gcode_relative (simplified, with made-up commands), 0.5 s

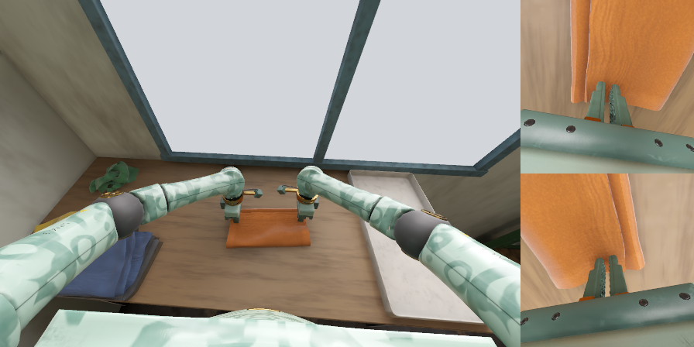R 465 -132 811, -9 0 -100, 100 -1 -9, 8. L 448 112 809, -9 0 -100, -100 1 9, 9. Base. Head 3 50. Camera 111 4 1481, 64 3 -77, 5 -100 0

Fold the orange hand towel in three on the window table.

T1 G91 G1 X-0.8 Y0.1 Z-1.6 A0.0 B0.0 C0.0 S8.9
T2 G91 G1 X-0.4 Y0.1 Z-1.7 A0.0 B0.0 C0.0 S9.4
